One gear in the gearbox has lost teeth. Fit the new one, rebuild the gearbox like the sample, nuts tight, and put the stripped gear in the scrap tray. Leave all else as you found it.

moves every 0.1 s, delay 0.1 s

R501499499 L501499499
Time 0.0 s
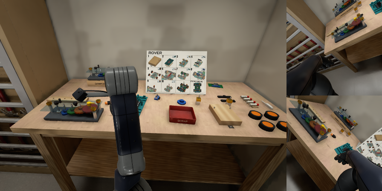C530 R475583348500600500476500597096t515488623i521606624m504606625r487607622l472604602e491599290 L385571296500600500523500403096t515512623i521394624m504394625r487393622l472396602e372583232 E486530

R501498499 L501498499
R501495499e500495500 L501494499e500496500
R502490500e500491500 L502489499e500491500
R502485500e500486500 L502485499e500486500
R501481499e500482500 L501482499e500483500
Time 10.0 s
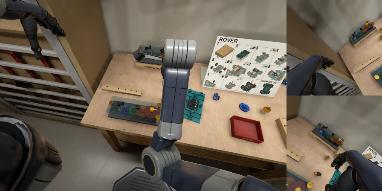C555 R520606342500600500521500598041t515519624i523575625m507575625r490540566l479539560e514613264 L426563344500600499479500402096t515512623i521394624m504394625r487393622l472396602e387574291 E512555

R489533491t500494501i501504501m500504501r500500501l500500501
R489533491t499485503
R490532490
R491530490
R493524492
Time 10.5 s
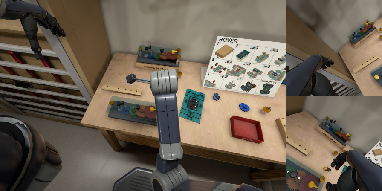C555 R513624337500600500521500598043t515518624i524576625m507576625r490540566l479539560e521623251 L426563344500600499479500402096t515512623i521394624m504394625r487393622l472396602e387574292 E512555

R494518494
R496511496
hold
hold
hold
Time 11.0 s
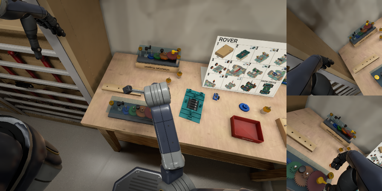C555 R511631336500600500521500598044t515517624i524576625m507576625r490540566l479539560e524625248 L426563344500600500479500402096t515512623i521394624m504394625r487393622l472396602e387574292 E512555

hold
R501499498
R502499497
hold
R501499499
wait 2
R501504498t500501500i500499500
R500509498t501515498i499493499m500494499r500500499l500500499
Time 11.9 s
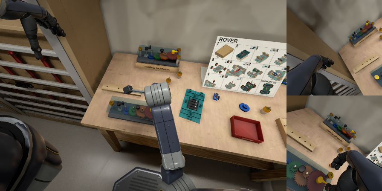C555 R511631335500600500521500598044t515517624i524576625m507576625r490540566l479539560e525625248 L426563344500600500479500402096t515512623i521394624m504394625r487393622l472396602e387574292 E512555

R500514498t500503500i500497500m500497500r501500500l501500500
R499518498t501518496i499491498m499492498r500500499l500500499
R498521497t499495501i500502501m500501501r500500501l501500500e507504490
R499522497
R500519498i500504501
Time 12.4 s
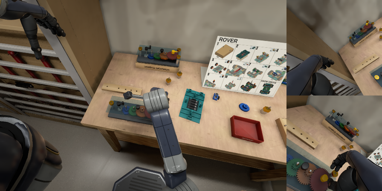C555 R510641335500600500521500598028t515528624i523571625m506571625r490540566l479539559e529628243 L426563344500600500479500402096t515512623i521394624m504394625r487393622l472396602e387574292 E512555

R501514499
R501510499
R500509498
R500507499
R501504499
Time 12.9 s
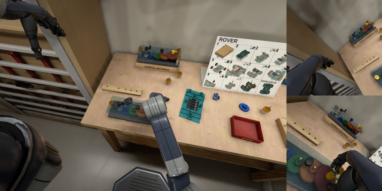C555 R510649334500600500521500598037t514521625i523573626m506573625r490540567l479539559e532629242 L426563344500600500479500402096t515512623i521394624m504394625r487393622l472396602e387575292 E512555

R501502499
hold
hold
hold
Rt501508500i500495500m500495500
hold
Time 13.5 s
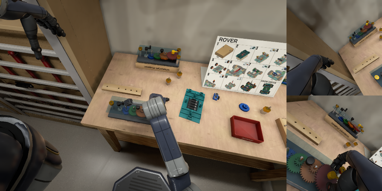C555 R510650335500600500521500598035t515522625i523572626m506573626r490540567l479539559e532629241 L426563344500600500479500402096t515512623i521394624m504394625r487393622l472396602e387575292 E512555

Ri500494500m500495500
Rt500506500i500494500m500495500
Ri500494500m500495500
Rt500505500i500494500m500494500
Rt500500499i500494500m500494500
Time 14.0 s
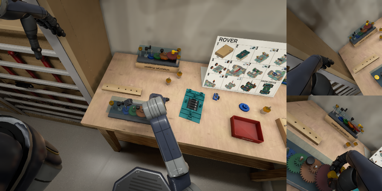C555 R510649335500600500521500598017t515531625i523562626m506564626r490540567l479539559e532629241 L426563344500600500479500402096t515512623i521394624m504394625r487393622l472396602e387575292 E512555

Ri500494500m500494500
Ri500499499m500494499
Rt500501500m500494500
Rt500501500i500499500m500499500
Rt501509498i499494499m500497498r500500498l500500499
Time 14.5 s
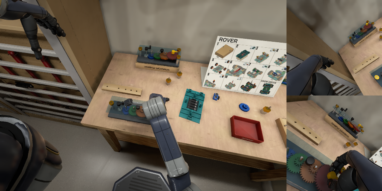C555 R510649335500600500521500598015t515528625i524560625m507557626r490540567l479539559e532629241 L426563344500600499479500402096t515512623i521394624m504394625r487393622l472396602e387575292 E512555

Rt501516495i499490497m499495496r500500497l500500497
Rt501514496i499492498
Rt501515495i499492497m499494497r500500497l501500497
Ri498491497m500495498r500500497
Rt502515496i498490497r500500497l500500498
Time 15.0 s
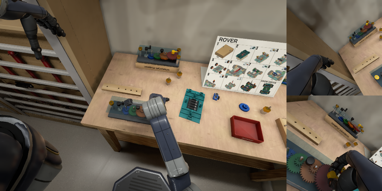C555 R510650335500600500521500598010t515532624i524558626m506555624r490540562l479539556e532629241 L426563344500600500479500402096t515512623i521394624m504394625r487393622l472396602e387575291 E512555

R501498499r500500497l500500498
R501497499i497489496r500500497l500500498
R501496499
R501495498t502515495m500495498r500501498l500501498
R501494498
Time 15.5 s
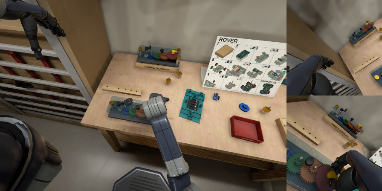C555 R510648334500600500521500598010t515532624i524558626m506555624r491540559l479540553e532629242 L426563344500600500479500402096t515512623i521394624m504394625r487393622l472396602e387575291 E512555

R500493499r499501498
R500491499t503517494i498487495m500494497r499501499l500501499
R500491498t503518494
R501494498r500501499l500501499
R502495499i497487495r500502499
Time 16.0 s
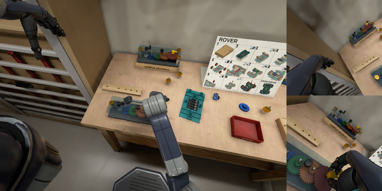C555 R510645334500600500521500598010t515532624i525558626m507555624r490541557l478541551e531628243 L426563344500600500479500402096t515512623i521394624m504394625r487393622l472396602e387575292 E512555

R501494500
R500494499
R500495499
R500496499
hold
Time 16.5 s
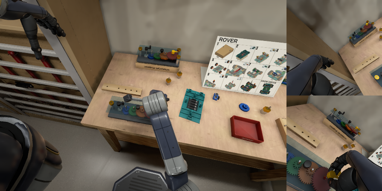C555 R510642335500600500521500598010t515532624i525558626m507555624r490543556l478542551e529628244 L426563344500600500479500402096t515512623i521394624m504394625r487393622l472396602e387575292 E512555

hold
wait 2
R507498496
R513497494501501500500t504518494i496486494m499495498
R519496492 L501499498
R524496490
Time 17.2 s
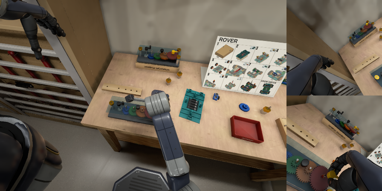C555 R514641333500600501521499598010t515532624i524558626m506555624r490543556l478542551e532629242 L426563344500600499479500402096t515512623i521394624m504394625r487393622l472396602e387575292 E512555

R527500488
R528506487t503519493
R529510487t503520493i498485494
R529512487
R525515488i497484494
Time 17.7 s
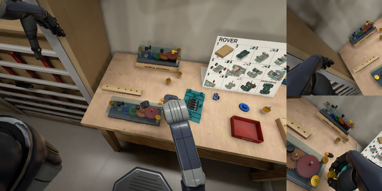C555 R529644327500600501521499598009t515532624i525558626m506555624r490543556l478542551e545632234 L426563344500600500479500402096t515512623i521394624m504394625r487393622l472396602e387575292 E512555

R520519490
R515523493
R511526496
R507526497
R505523497
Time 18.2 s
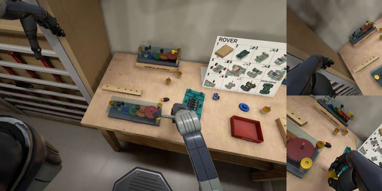C555 R537656324500600501522499598009t515533624i525558626m506555624r490543556l478542551e557632227 L426563344500600500479500402096t515512623i521394624m504394625r487393622l472396602e387575292 E512555

R503519497
R501515498
R500511499
R500508499
hold
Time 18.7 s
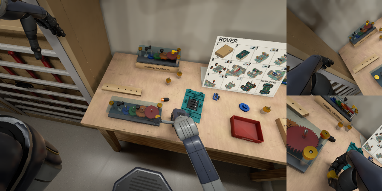C555 R538666323500600501522499598009t515533624i525558626m506555624r490543556l478542551e560631225 L426563344500600500479500402096t515512623i521394624m504394625r487393622l472396602e387575292 E512555

Rt504519493i496483493m500497499
hold
R501500499
hold
R501501499
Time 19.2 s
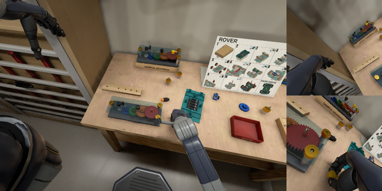C555 R538666323500600501521499598009t515533624i524559626m506555625r490543556l478542551e560631225 L426563344500600500479500402096t515512623i521394624m504394625r487393622l472396602e387575292 E512555

R501502499
R501503499500499500500
R500503499
R500502499
hold
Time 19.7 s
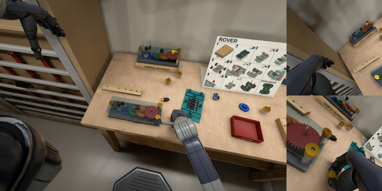C555 R538667323500600501521499598009t515533624i524558626m506555625r490543556l478542551e561631225 L426563344500600500479500402096t515512623i521394624m504394625r487393622l472396602e387575292 E512555

hold
Rt503510497i498492497m500498499
Rt500501500i500501500m500501500
Rt500499500i500502500m500502500
R501502499t500498500i500503500m500503500
Rt500497499i500504500m500504500
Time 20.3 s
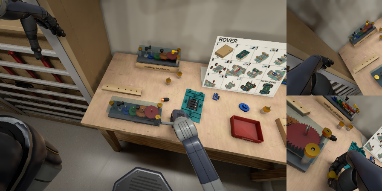C555 R538667323500600501521499598012t514530624i524559626m506556624r490543556l478542551e561631225 L426563344500600500479500402096t515512623i521394624m504394625r487393622l472396602e387575292 E512555

Rt500492500i500511500m500512501r500499502l500499501
Rt501487500i500516500m500518500r500498504l501497503
Rt501486501i500517500m500513501r500499503l501498505
Rt501488501i499512500m500505501r500499506
Rt501491501i499507500l500500502
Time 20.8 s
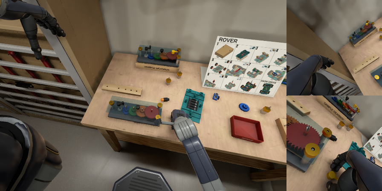C555 R538667323500600501521499598040t515519624i524575625m506573625r490541560l479539555e561631224 L426563344500600500479500402096t515512623i521394624m504394625r487393622l472396602e387575292 E512555

Rt500499501i500499500r500499506l500500504
Rt500504500i500496500l500500504
Rt500506500r500500502
Ri500496501
Rt500507499i500498500m500497499r500500499
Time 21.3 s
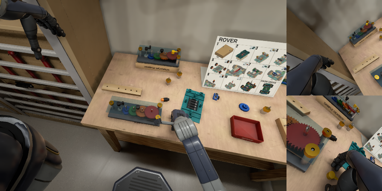C555 R538667323500600501521499598042t515517625i523575625m506572626r490540566l479539559e561631225 L426563344500600500479500402096t515512623i521394624m504394625r487393622l472396602e387575292 E512555

R501499499t500505499i500499500m500498499
R501493498t500503500i500501500m500500499
R501483499t500498500m500504500
R501476499t500496500m500505500r500500501
R499472499500502500500i500501500
